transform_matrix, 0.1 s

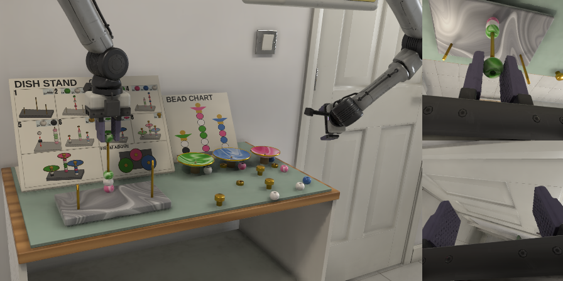R 249 -343 925, 83 -30 -47, 44 -16 88, 94. L 98 483 998, 0 0 -100, 1 -100 0, 24. Base. Camera -898 745 1304, 84 -46 -29, -46 -88 5
right matrix: 0.337 0.441 0.832 0.249 0.942 -0.159 -0.297 -0.343 0.001 0.883 -0.469 0.925; gripper: 0.094
left matrix: 1.000 0.008 0.004 0.098 0.008 -1.000 0.001 0.483 0.004 -0.001 -1.000 0.998; gripper: 0.024
base: 0.000 0.000 0.000

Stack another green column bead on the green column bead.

right matrix: 0.337 0.441 0.832 0.249 0.942 -0.159 -0.297 -0.344 0.001 0.883 -0.469 0.925
left matrix: 1.000 0.007 -0.027 0.098 0.008 -1.000 0.003 0.484 -0.027 -0.003 -1.000 0.982; gripper: 0.000
